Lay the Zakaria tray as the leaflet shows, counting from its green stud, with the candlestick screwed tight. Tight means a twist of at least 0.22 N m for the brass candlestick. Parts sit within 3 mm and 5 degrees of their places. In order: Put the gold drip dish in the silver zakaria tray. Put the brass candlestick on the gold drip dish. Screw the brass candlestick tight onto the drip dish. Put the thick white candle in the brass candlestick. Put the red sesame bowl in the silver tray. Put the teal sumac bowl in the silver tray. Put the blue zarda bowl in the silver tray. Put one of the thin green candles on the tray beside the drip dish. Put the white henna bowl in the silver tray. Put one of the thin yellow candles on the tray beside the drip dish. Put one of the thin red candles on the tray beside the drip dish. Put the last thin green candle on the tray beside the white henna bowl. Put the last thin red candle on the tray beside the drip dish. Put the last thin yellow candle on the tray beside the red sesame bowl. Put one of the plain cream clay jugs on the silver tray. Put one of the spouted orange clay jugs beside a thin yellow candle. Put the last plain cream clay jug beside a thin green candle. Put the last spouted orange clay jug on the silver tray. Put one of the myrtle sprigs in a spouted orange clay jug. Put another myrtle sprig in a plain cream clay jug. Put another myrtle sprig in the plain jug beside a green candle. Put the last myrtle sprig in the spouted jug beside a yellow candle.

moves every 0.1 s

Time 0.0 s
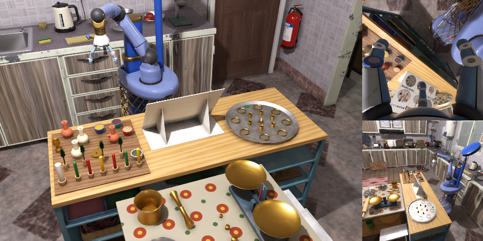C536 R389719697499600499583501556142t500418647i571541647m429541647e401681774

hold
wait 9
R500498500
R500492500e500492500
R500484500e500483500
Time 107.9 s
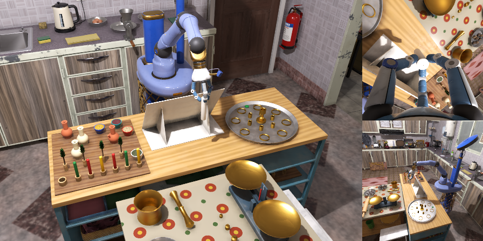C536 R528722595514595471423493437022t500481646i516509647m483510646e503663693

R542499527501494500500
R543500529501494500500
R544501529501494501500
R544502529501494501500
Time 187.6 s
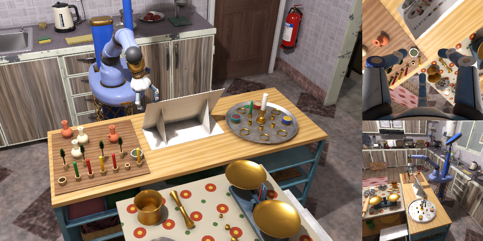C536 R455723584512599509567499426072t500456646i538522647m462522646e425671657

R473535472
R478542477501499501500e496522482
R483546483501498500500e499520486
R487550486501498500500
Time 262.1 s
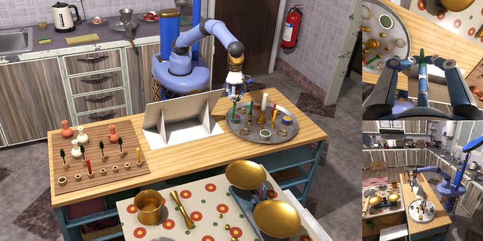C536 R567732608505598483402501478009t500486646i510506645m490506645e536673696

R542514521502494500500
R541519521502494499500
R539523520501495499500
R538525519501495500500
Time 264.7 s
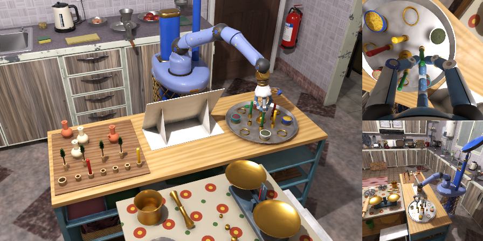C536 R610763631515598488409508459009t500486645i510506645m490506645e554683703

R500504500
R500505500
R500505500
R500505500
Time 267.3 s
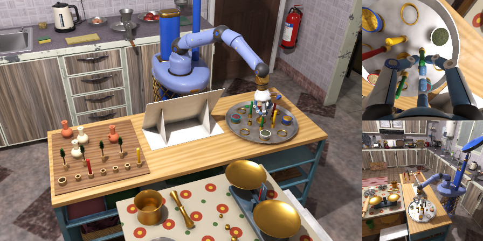C536 R610770631515598488409509459013t500484646i512507646m488507645e555685702

R499493500t500493500i507504500m493504500
R499488500m493504501
R494481497500498500500i506504501
R486477492499495501500i504502501m496502501
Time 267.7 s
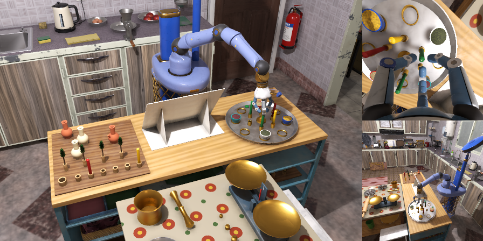C536 R609765630515598488410508458027t500477646i518510646m482510645e553683702

R475477486498490503500m498501501
R466479481497486504500
R462482479497485504500
R460484478497485504500
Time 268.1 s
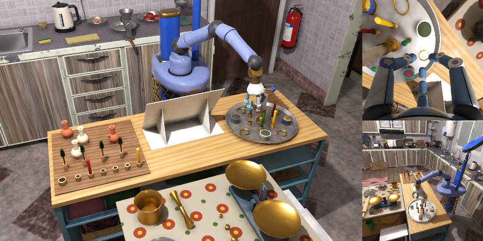C536 R595755623513598486419502442031t500477646i520511646m480512646e546677700

R460486477497485505500
R460489477497484505500
R459492477497484505500
R459494477497485505500
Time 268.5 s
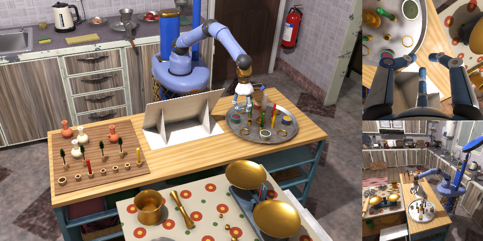C536 R578751613509598485435494424031t500477646i520511646m480512646e538674696

R460495477497485505500
R463495479497486504500
R469496483498489504500
R476497487499492503500
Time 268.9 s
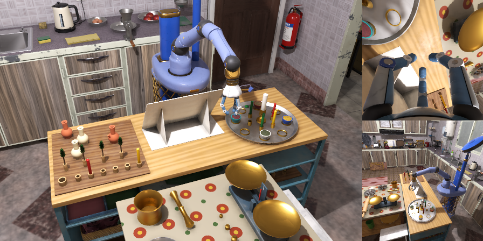C536 R562749604507598482452488413031t500477646i520511646m480512646e531674691

R488499493
R497500498500499501500
hold
hold
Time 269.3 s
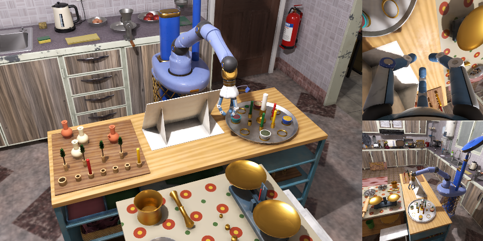C536 R559748602506598483456487411031t500477646i520511646m480512646e530675690

hold
B500496500
B500490500
B500483500
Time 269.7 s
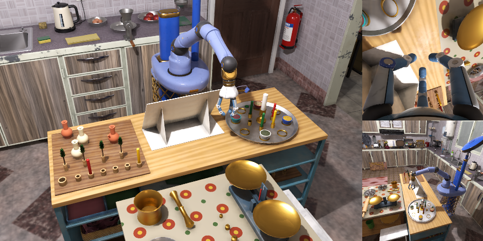C536 R557748602505598482456487411031t500477646i520511646m480512646e528675690

B500476500
B500470501
B500463501
B500457501
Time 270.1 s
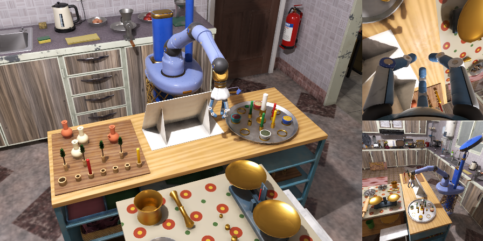C536 R545748598505598482456487411031t500477646i520511646m480512646e516675685

B500451501
B500448500
B500444500
B501440501
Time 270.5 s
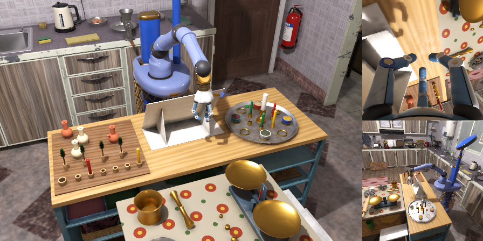C536 R524748591505598482456487411031t500477646i520511646m480512646e495675678

B501438501
B500437501
B500435501
B500436501
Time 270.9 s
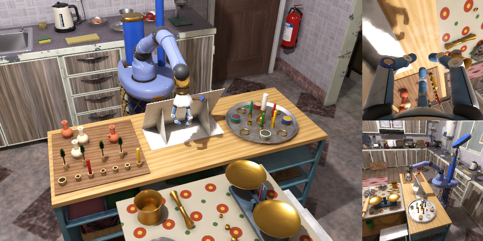C536 R499748582506598482456487411031t500477646i520511646m480512646e469675669

B500437501
B500439501
B500443501
B500445501
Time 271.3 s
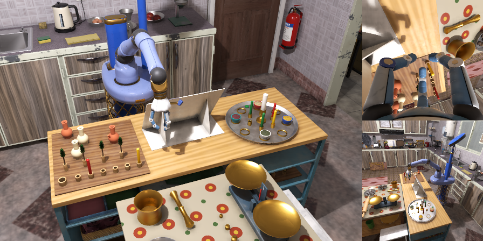C536 R474748573506598483456487411031t500477646i520511646m480512646e445675661

B501449500
B501455500
B500460501
B500467501
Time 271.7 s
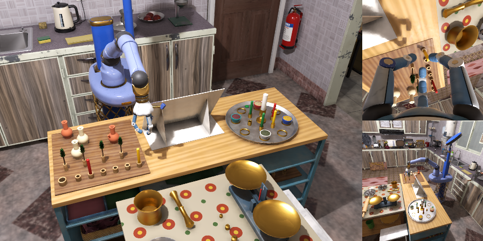C536 R456748566506598483456487411031t500477646i520511646m480512646e426675654

B500473500
B500480500
B500486500
B500494500
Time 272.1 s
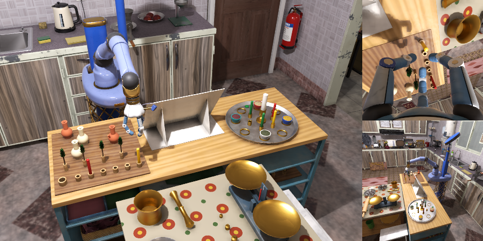C536 R447748563506598483456487411031t500477646i520511646m480512646e417675651

hold
hold
hold
hold
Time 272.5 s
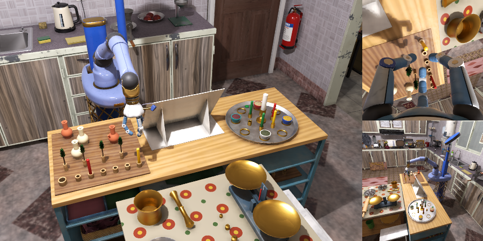C536 R447748563506598483457487411031t500477646i520511646m480512646e417675651

hold
R492500496500497501500
R482501492499494502500
R472502488498491503500
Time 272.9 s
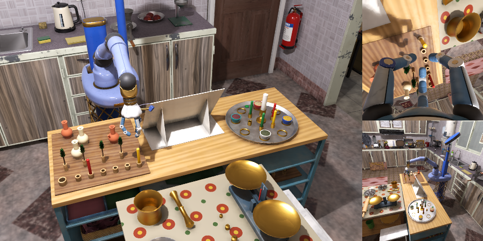C536 R443749561505598482461486409031t500477646i520511646m480512646e415675650

R466501485498488504500
R461501482498486504500
R458503480498485505500
R457504480498485505500
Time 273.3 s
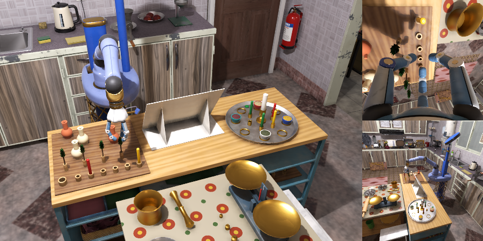C536 R427750554503598480481481404031t500477646i520511646m480512646e408676645

R458504480498485505500
R457506480498485505500
R457509480498485506500
R458511481498485506500
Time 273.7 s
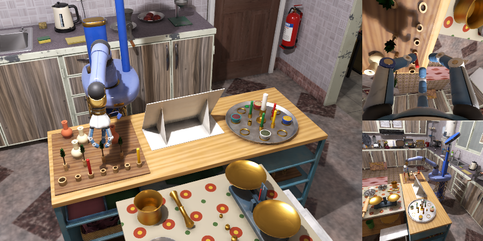C536 R408753545500598478505478403031t500477646i520511646m480512646e399681640

R461513482498485505500
R468515485498488504500
R476516489499492503500
R489513494
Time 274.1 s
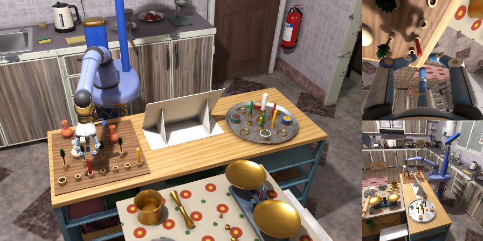C536 R394759539498597476524478406031t500477646i520511646m480512646e392687635

R497510498499499501500
R500505500
R500502501
hold
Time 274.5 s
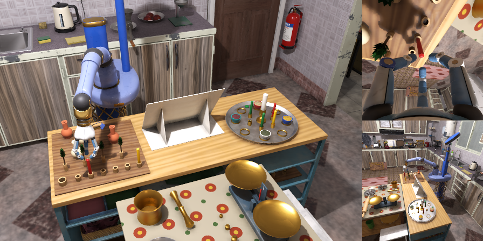C536 R393762538498597476525477406031t500477646i520511646m480512646e392688634

hold
hold
R500509500
R500518499
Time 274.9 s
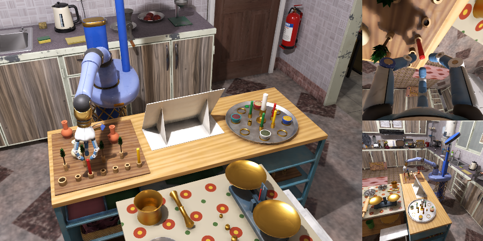C536 R393764539498597476525477406031t500477646i520511646m480512646e392688634

R500518499
R499512500501501500500
hold
R500501500500500500500
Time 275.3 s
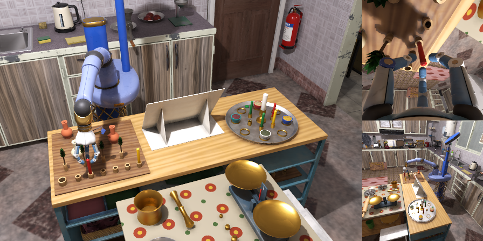C536 R392769538497597476524478406031t500477646i520511646m480512646e392691633

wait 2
Rt500502500i498499500m502499500
Rt500507500i493496500m507496500
Ri495497500m505497500
Rt500503499i495497498m505497498
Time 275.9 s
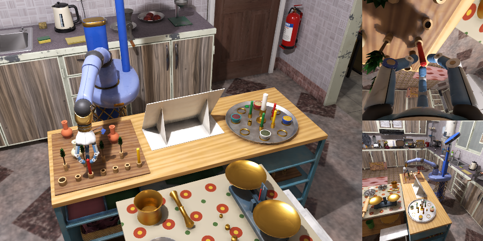C536 R392769538497597476524478406020t500482646i516509647m484509647e392691633

Rt500500501i499499500m502499500
Rt500503501i496498501m504498501
Rt500503501i498499501m502499501
hold
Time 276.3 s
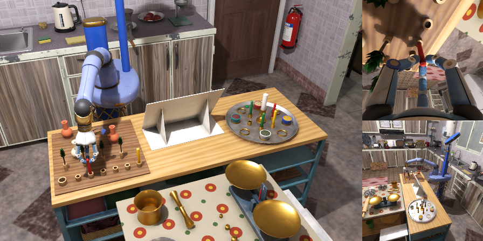C536 R392769538497597476524478406014t500485647i513507647m487507647e392691633

Rt500504498i495497497m505497497
Rt500507496i491495495m509495495
Rt500509496i489494494m512493494
Rm510494495
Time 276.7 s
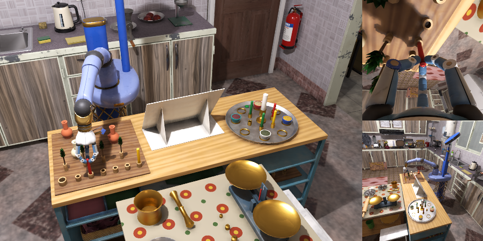C536 R392769538497597476524478406009t500487646i511506646m490506646e392691633

hold
hold
R500493500
R500485501
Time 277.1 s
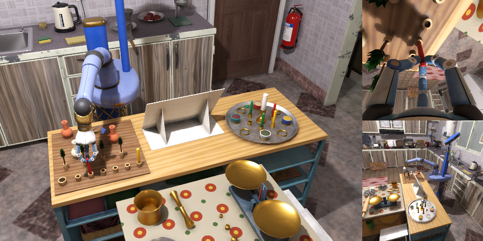C536 R392767538497597476524478406009t500487646i511506646m490506646e392690633

R503475502
R508467504500498500500
R520465511501494501500
R532465518502490501500
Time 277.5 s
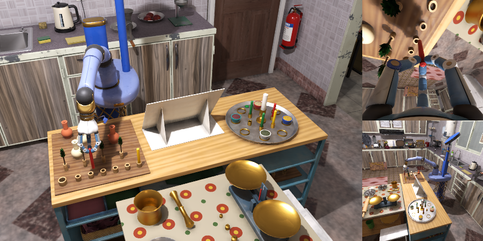C536 R399754542498597477530478407009t500487646i511506646m490506646e394684636

R539467522502488501500
R541469523502488501500
R542471523503488501500
R542472523503488501500
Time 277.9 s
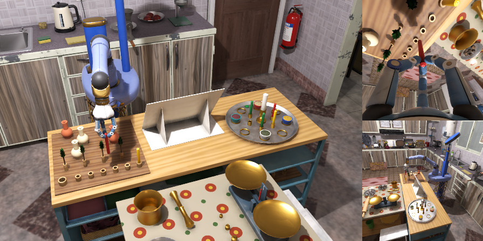C536 R417740551501598479547481414009t500487646i511506646m490506646e400675644

R542473523502488501500
R543474523502488501500
R545480524502487501500
R546487525502488501500
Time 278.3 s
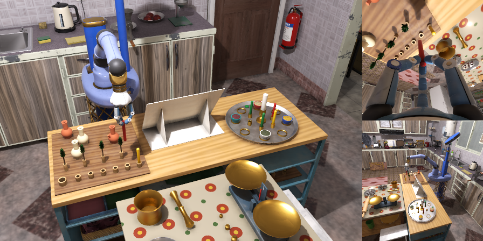C536 R436730562502598482563484424009t500487646i511506646m490506646e406670649

R547490526502488500500
R548490526502488500500
R546490525502488500500
R543491524502489500500
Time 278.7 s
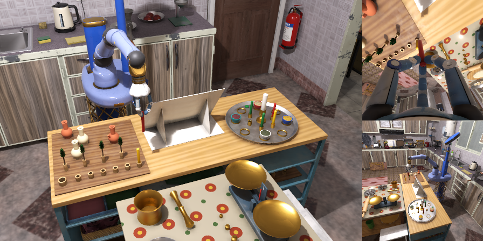C536 R454727571505599485574486434009t500487646i511506646m490506646e414669654

R535492519501491500500
R526494514501493500500
R515497508
hold
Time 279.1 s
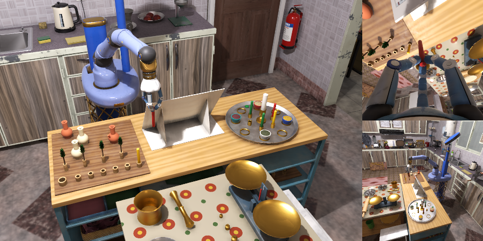C536 R466724578506599486580487442009t500487646i511506646m490506646e419671655

hold
hold
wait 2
B500503500
B500509500
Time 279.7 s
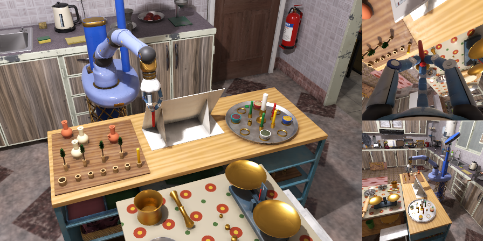C536 R466724578506599486580487442009t500487646i511506646m490506646e419671655

B500517500
B500524499
B500530499
B500535500
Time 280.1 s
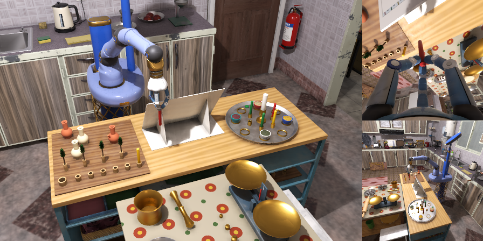C536 R475724581506599486580487441009t500487646i511506646m490506646e428671658

B500540499
B499545499
B499548499
B500550499
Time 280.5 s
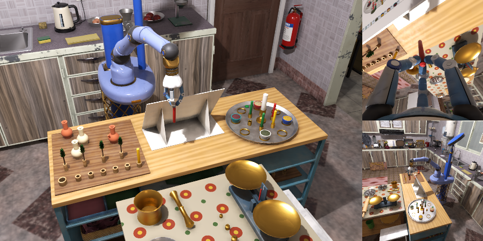C536 R493724587506599486580487441009t500487646i511506646m490506646e446671664

B500552499
B500553499
B500553499
Ri490496495m509493494 B499551500
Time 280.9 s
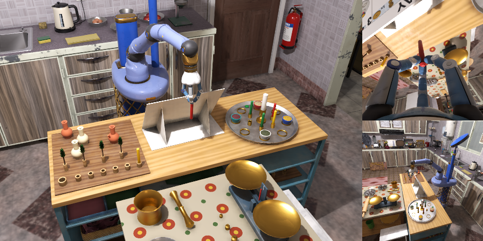C536 R514724595506599486580487441009t500487646i511506646m490506646e467671672

B499549499
B500545499
B500541499
B500536499
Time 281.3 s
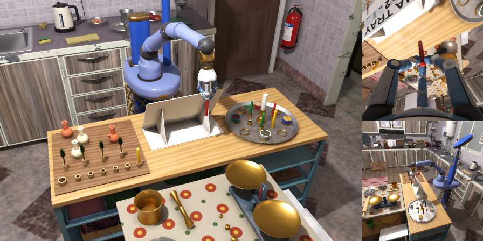C536 R532724601506599486580487441009t500487646i511506646m490506646e485671678

B500531500
B500525500
B500518500
B500511500
